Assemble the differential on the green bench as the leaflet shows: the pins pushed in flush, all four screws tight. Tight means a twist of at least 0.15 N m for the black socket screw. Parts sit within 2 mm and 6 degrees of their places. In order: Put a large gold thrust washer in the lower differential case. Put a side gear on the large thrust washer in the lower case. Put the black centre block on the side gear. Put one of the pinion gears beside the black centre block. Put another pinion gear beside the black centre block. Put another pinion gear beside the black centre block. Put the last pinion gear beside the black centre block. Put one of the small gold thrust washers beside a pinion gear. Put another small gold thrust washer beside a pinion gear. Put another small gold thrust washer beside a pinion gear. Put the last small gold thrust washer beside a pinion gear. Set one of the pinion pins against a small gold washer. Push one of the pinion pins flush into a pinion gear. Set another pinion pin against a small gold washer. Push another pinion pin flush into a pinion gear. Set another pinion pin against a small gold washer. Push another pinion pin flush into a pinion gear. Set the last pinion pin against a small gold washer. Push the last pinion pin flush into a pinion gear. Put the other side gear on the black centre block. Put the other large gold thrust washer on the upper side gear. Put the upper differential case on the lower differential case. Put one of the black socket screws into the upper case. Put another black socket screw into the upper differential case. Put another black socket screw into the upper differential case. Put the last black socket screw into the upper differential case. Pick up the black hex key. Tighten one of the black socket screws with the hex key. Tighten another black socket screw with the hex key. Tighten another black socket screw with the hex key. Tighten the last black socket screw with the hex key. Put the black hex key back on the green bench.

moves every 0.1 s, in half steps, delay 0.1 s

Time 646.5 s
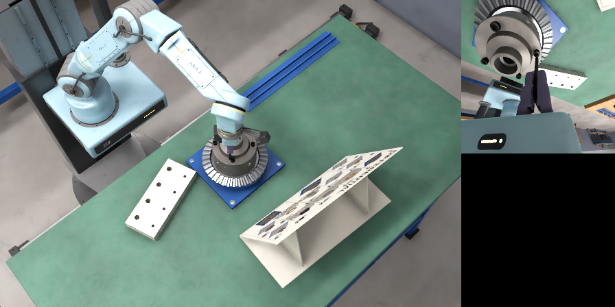C560 R483817432496600497499497400005e428746487

R500504500500516500500
R500504500500516500500
R500504500500516502500
R500506500500516502500
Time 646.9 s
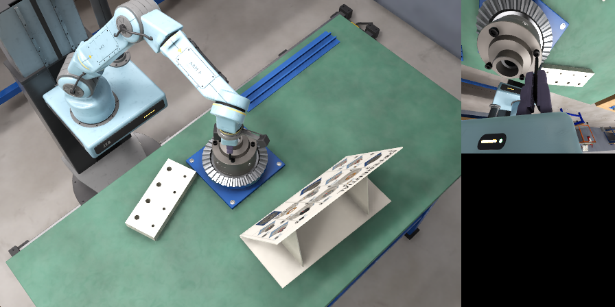C560 R483817432496600498488497401005e428746488

R500506500500516500500
R500504498500516500500
R500504498500516500500
R500504500500518500500
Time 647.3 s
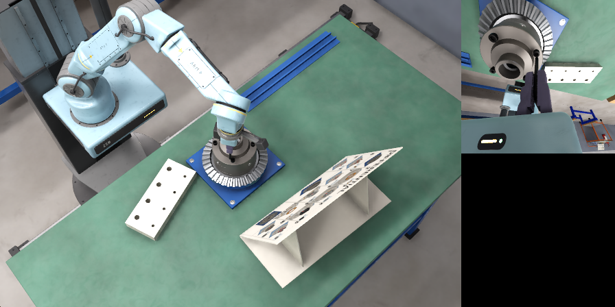C560 R483817432495600499475497403005e429747488

R500504500500516500500
R500504500500516500500
R500504500500516500500
R500504500500516500500
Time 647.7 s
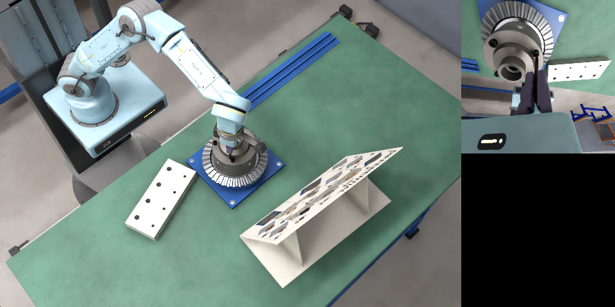C560 R483817432495600499463497407005e430747488

R500506500500516500500
R500504498500516500500
R500504498500516502500
R500506498500516502500
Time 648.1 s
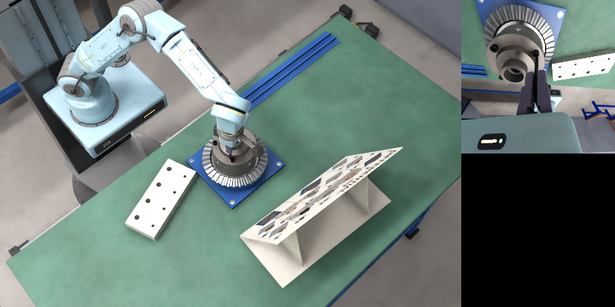C560 R483817432495600500453498412005e430748488

R500506500500518500500
R500504500500518500500
R500504500498516500500
R500504500498516500500
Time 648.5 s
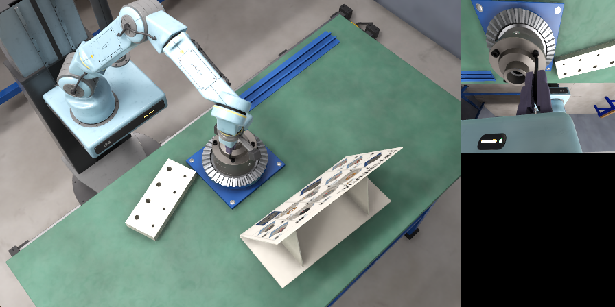C560 R483817432495600501441498419005e431748489

R500506500500516500500
R500504500500516500500
R500504500500516500500
R500504500500516500500
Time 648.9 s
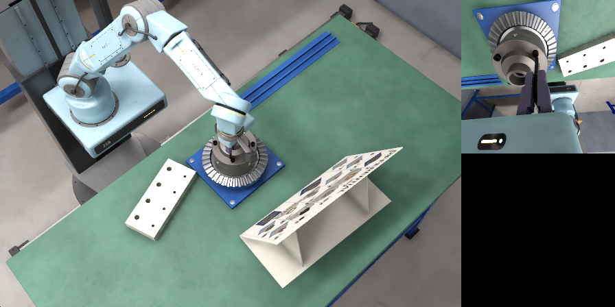C560 R483817432495600501433498426005e431748489

R500506498500516500500
R500504498500516502500
R500504498500516502500
R500504500498516500500
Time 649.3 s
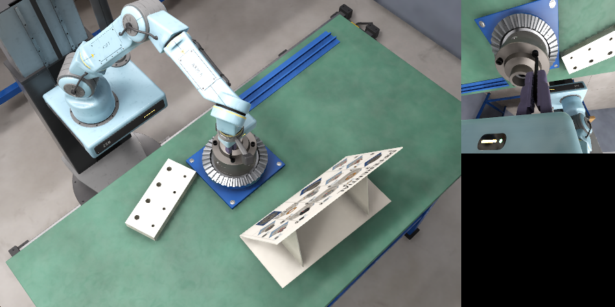C560 R484817432495600502424497435005e432749489

R500504502498516500500
R500504500500516500500
R500504498502516500500
R500504500500516500500
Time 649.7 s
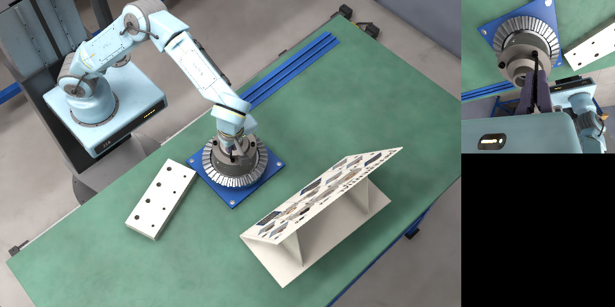C560 R483817432495600502417497444005e432749490

R500504500500518500500
R500506500500516500500
R500504500500516500500
R500504500500516500500
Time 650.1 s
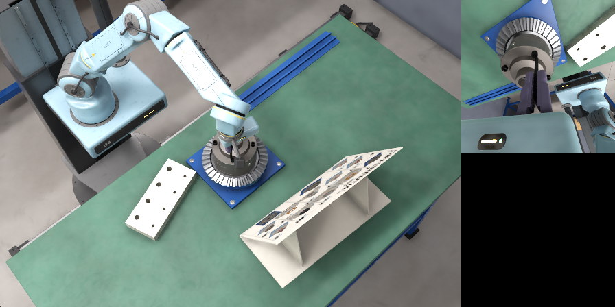C560 R483817432496600503411498454005e433749490

R500506500500516500500
R500504498500516502500
R500504498500516502500
R500506500500516500500
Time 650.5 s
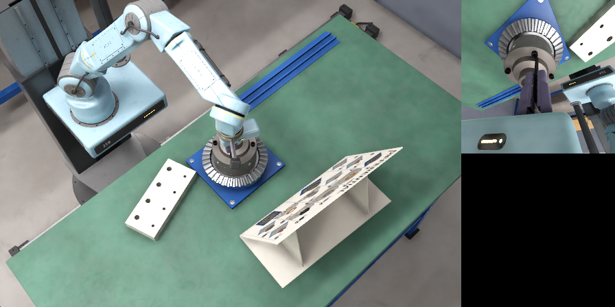C560 R484817432496600504406497467005e433750490

R500506500498518500500
R500504500498516500500
R500504498500516500500
R500504498500516500500
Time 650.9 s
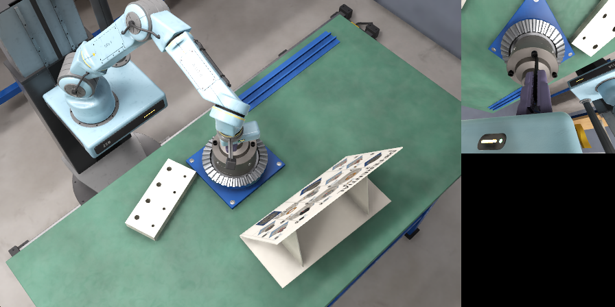C560 R484817432497600504403498477005e433750491

R500504500500516502500
R502506500500516502500
R500506500500516500500
R500504500500518500500
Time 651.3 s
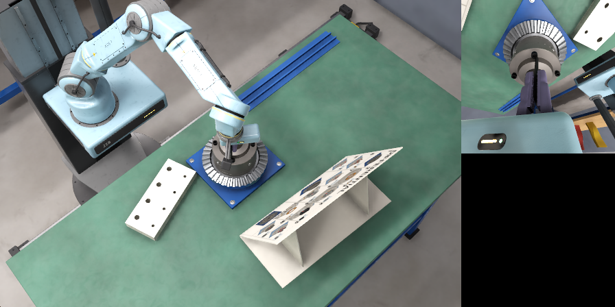C560 R484817432497600504400497491005e434750491

R500504500500518500500
R500504500500516500500
R500504500500516500500
R500504500500516500500
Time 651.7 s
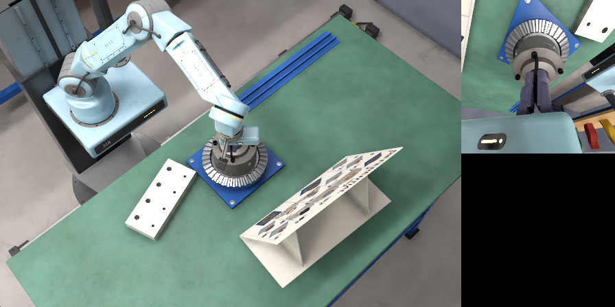C560 R484817432498600505400498503005e434750492

R500504500500516500500
R500504498500516500500
R500504498500512502500
hold
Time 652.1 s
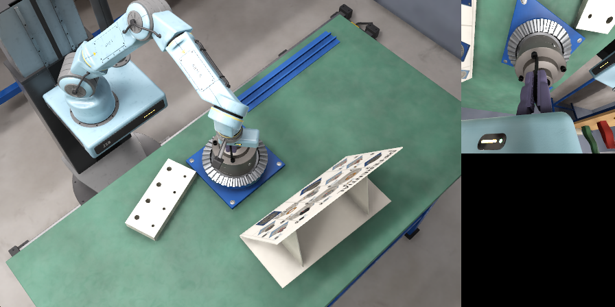C560 R484817432498600505401498515005e435751492

R500504500500502500500
hold
hold
R500498500
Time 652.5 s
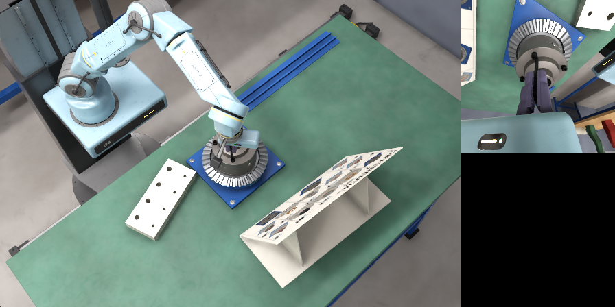C560 R484817432498600505401497516005e435751492

R500494500
R500492500
R500492500
R500494500
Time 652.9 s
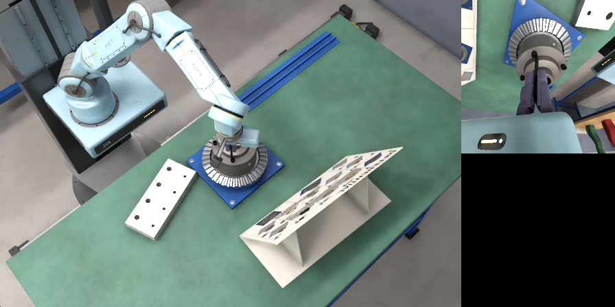C560 R484816432498600505401497516005e434750492

hold
hold
hold
R500500500500480500500
R500500500500446500500
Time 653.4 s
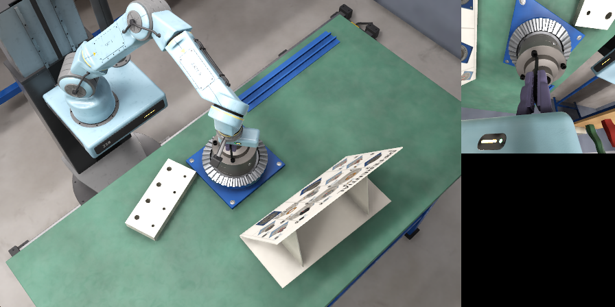C560 R484816432498600505401497516005e434750492

R500498500500424500500
R500498500500416500500
R500500500500414500500
R500502500500416500500
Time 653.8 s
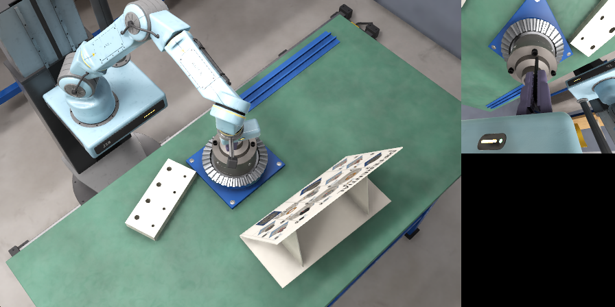C560 R484815432495600503410497457005e432749490

R498500498500416500500
R498500498500416500500
R500500500500416500500
R502500500500416500500
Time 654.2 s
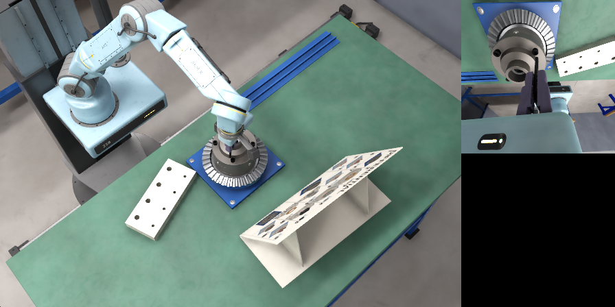C560 R483815432495600500453497412005e430747489

R500500498500414500500
R500500498500416500500
R500500498500414500500
R500500498500414500500
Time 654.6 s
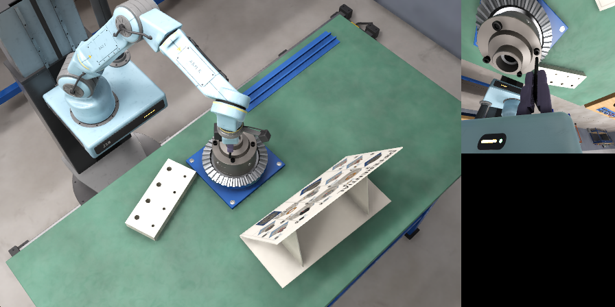C560 R484816432496600496517497401005e427745487

R502500500500414500500
R502500500500416500500
R500500500500434500500
R500500500500470500500
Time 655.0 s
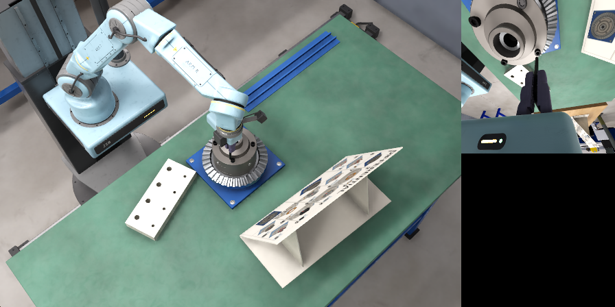C560 R484816431499600495572497431005e423743484

hold
hold
hold
hold
hold
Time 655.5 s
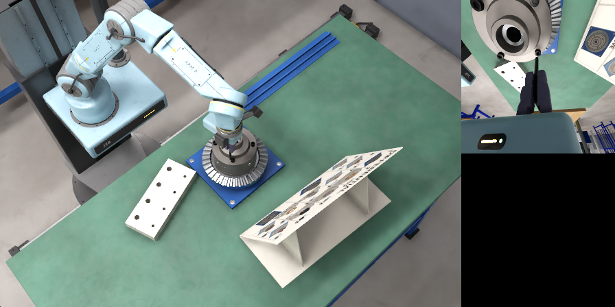C560 R484816431499600495577497436005e423743484

hold
hold
R498500498
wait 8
R500500502
hold
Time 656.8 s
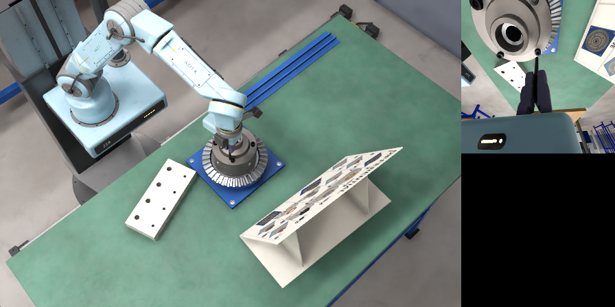C560 R484816431499600495577497436005e423743484

R498500500
hold
R500500500
hold
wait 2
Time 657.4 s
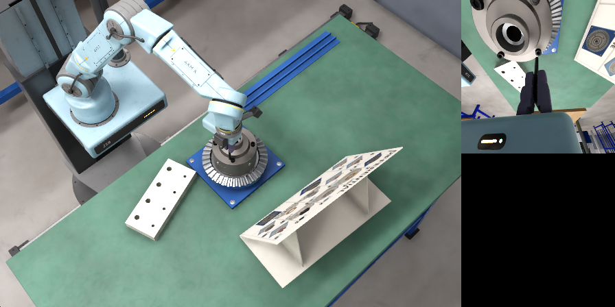C560 R483816431499600495577497436005e423743484

R500502500
R500504500
R500506500
R500504500
R500504500
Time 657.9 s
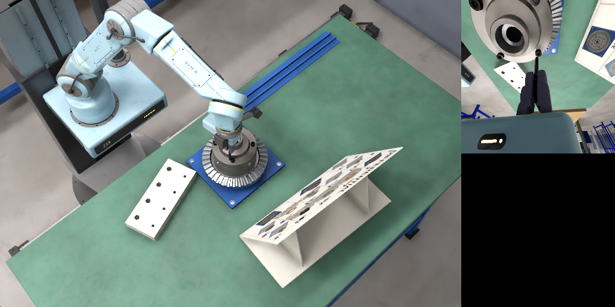C560 R484817431499600495577497436005e423743484

R500506500
R500506500
R500506500
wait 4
R500504500
hold
hold
R500506500
hold
hold
hold
R500504500
hold
R498502500
R500500500
hold
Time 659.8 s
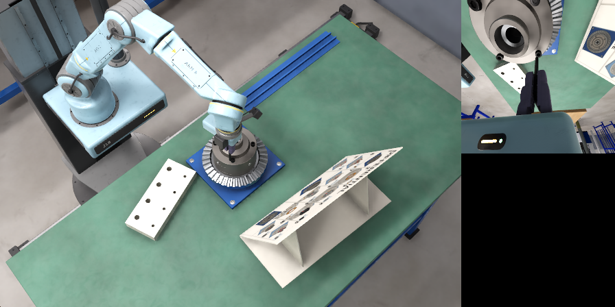C560 R483817431500600495577497436005e423743484

R502500498
R502500498
R502500498
hold
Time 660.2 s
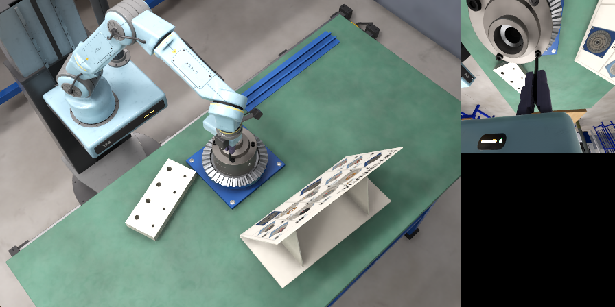C560 R484817431499600495577497436005e424744484

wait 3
R502502500
R502504500
R500506500
R500506500500504500500
R500506500500512500500
R500506500500516500500
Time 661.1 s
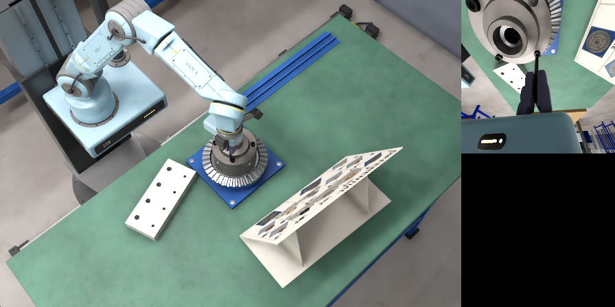C560 R484817431500600494576497435005e424744484

R500506500502518500500
R500506500502518500500
R502506500500518502500
R502506500500518502500
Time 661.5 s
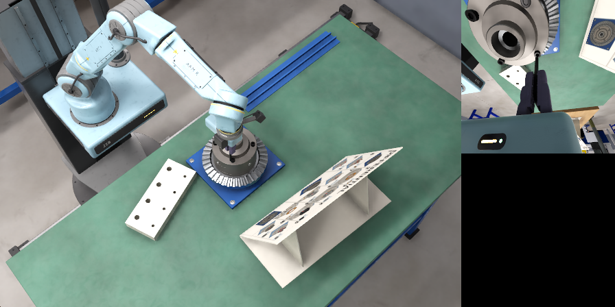C560 R484817431499600495566497425005e425744485

R500506500500518500500
R498506500500518498500
R500506500500520500500
R500506500500520502500
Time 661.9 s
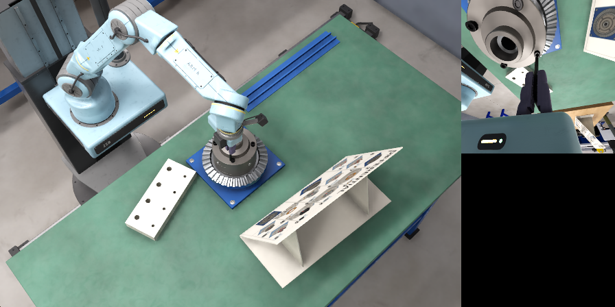C560 R484817431498600495555497417005e426745485

R500506500500518500500
R500506500500514500500
R500504500
hold
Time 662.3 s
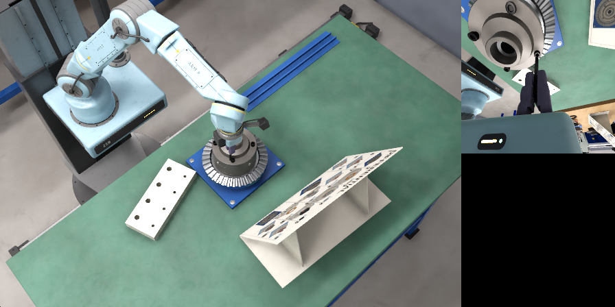C560 R484817431497600496545498411005e426745486

R500502500
R500500500
R498500500
hold
R498500498
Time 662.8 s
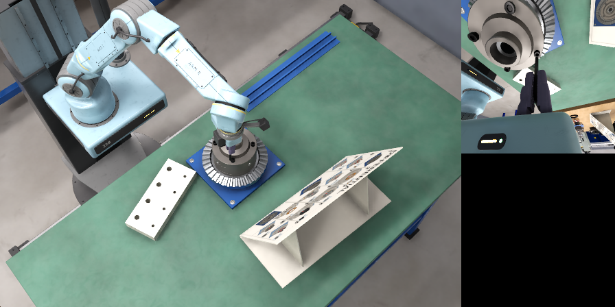C560 R484817431497600496545497411005e426745486

R498500498
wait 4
R500504500
R500506500
hold
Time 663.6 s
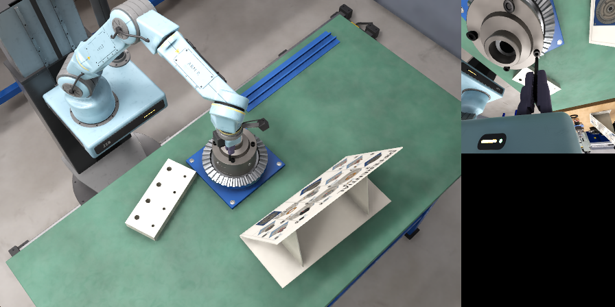C560 R483817431497600496545497411005e426745486

R500508502500496500500
R500506502500490500500
R500506502500484500500
R500506500500482500500
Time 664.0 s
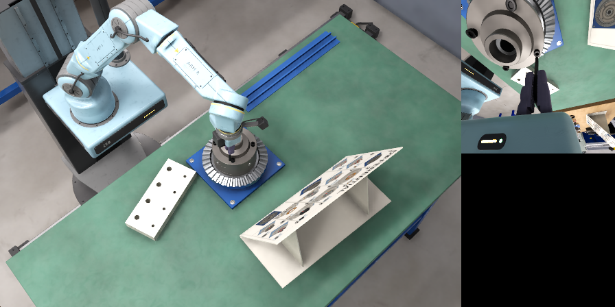C560 R483817431498600495551497414005e425744486

R502506498502480502500
R502506498502482502500
R502506500500482500500
R502506500500482500500
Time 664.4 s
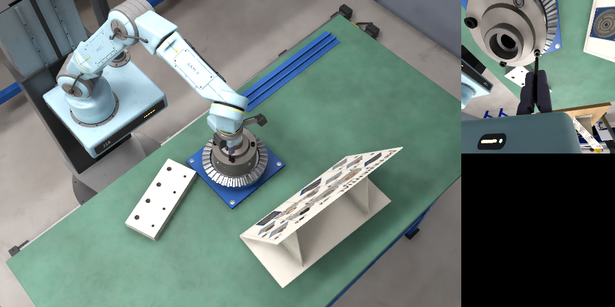C560 R484817431498600495561498421005e425745485

R500506500500482500500
R500506500500480500500
R500506500500480500500
R500506500500482500500
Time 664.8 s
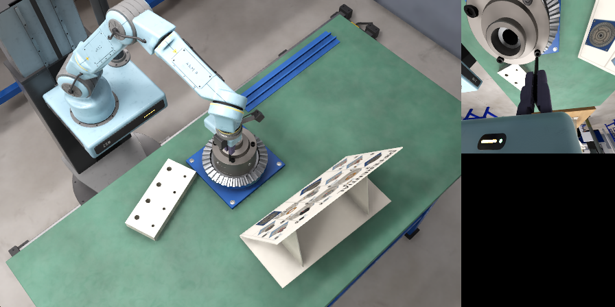C560 R484817431499600495573497432005e424744484

R502504500500486500500
hold
hold
R500502500
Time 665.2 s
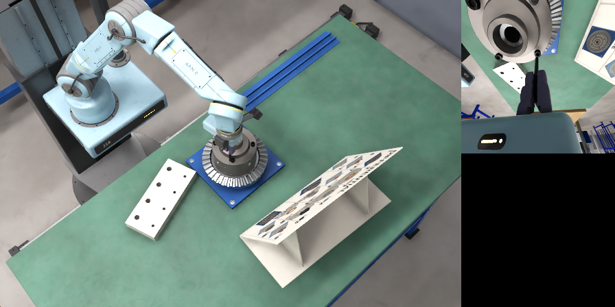C560 R484817431499600495577497437005e424744484

R500500500
hold
hold
R498500502
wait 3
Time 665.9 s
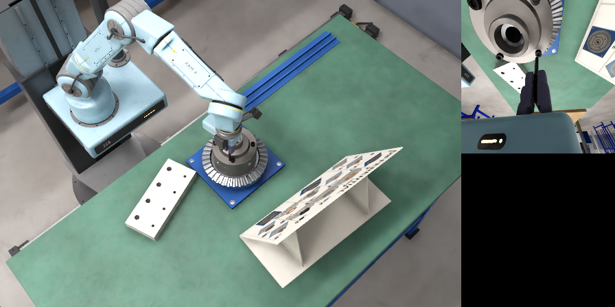C560 R483817431500600495577497437005e423743484

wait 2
R500502500
R500506500
R500508500
R500508500500504500500
R502506500500512502500
R502506498502516502500
R500506498502518500500
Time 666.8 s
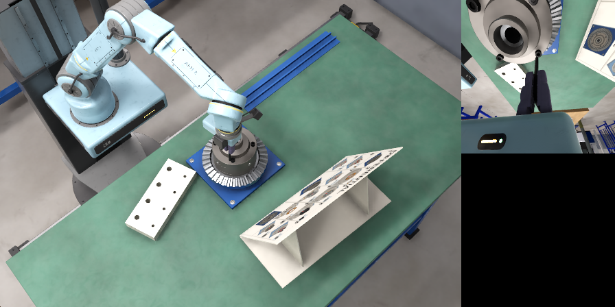C560 R483817431499600495573497432005e424744484

R498506500500518498500
R500506500498518500500
R500506500500518502500
R500504500500520502500
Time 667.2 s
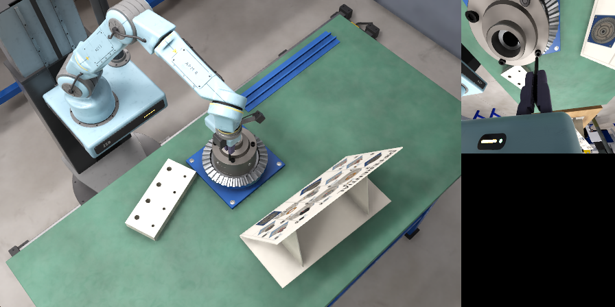C560 R483817431499600495564497423005e425744485

R500506500500520500500
R500506500500518500500
R500506500500518500500
R500506500500518502500
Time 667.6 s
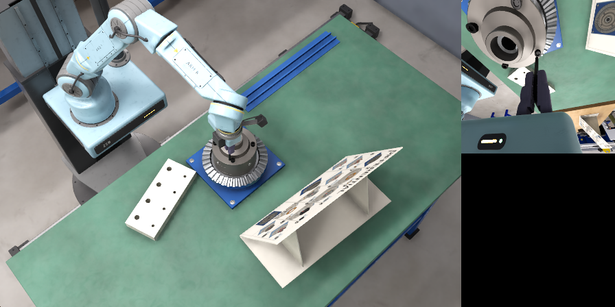C560 R483817431498600495553497416005e425744485

R500504498500514502500
R500504500
R500502500
hold
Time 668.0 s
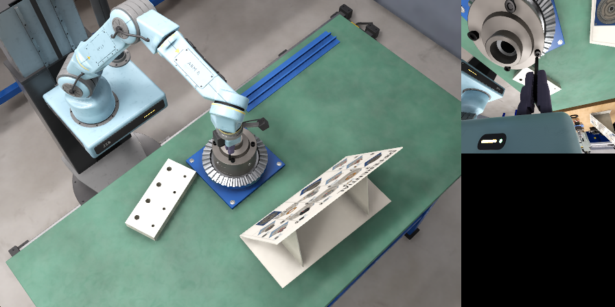C560 R483817431497600496545497411005e426745486

R500500500500500500500
hold
R500500502
hold
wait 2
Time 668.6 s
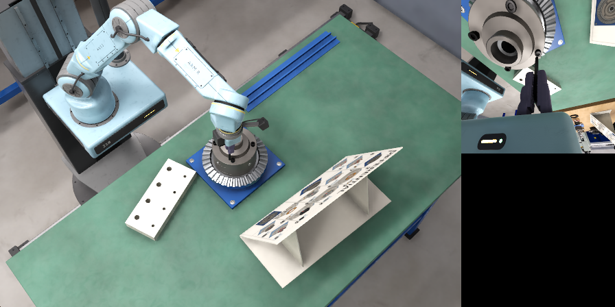C560 R483817432497600495545497411005e426745486

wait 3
R500504500
R500506500
hold
R500508500500496500500
R500506500500488500500
R500506500500484500500
R500506500500482502500
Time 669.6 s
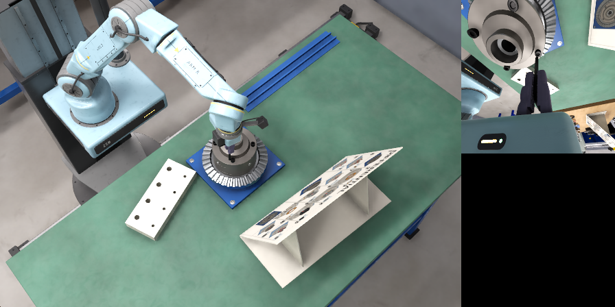C560 R483817432498600495551497414005e425744486

R500506500500482502500
R500506500502482500500
R500506500502482500500
R500506500500482500500
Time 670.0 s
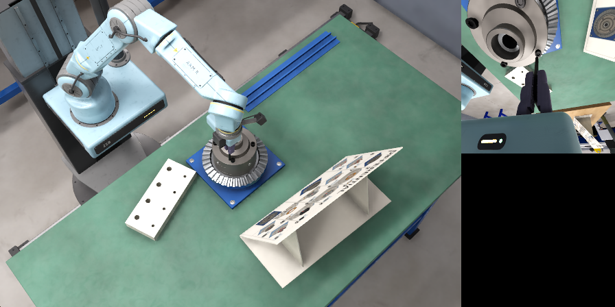C560 R483817431499600495563497422005e425744485

R500506500500480500500
R502506500500480502500
R502506500502482502500
R500506500502482500500
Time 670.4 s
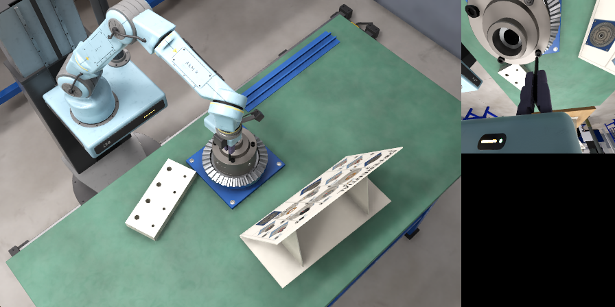C560 R483817431499600495573497432005e424744484

R500504502500486500500
hold
R500502502500498500500
R500502500
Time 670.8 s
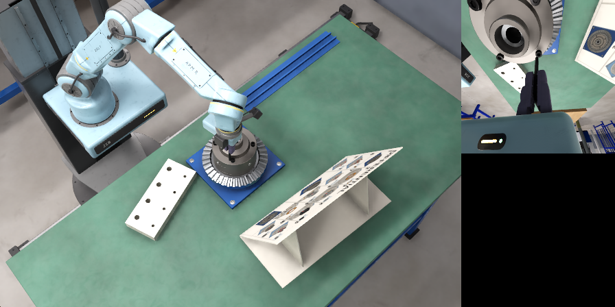C560 R483817431499600494577497436005e424743484

R500500500
R502500500
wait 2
R502500500
hold
R500500502
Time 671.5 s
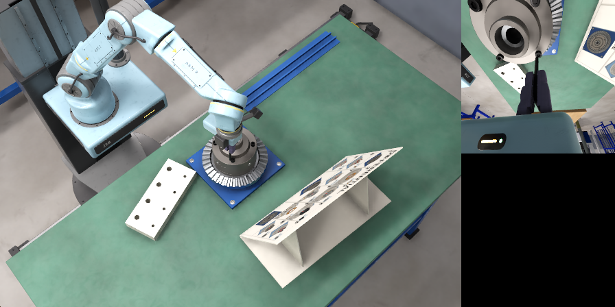C560 R484817432499600495577497437005e424744484

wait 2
R500502498
R500504498
R500506500
R500506500500504500500
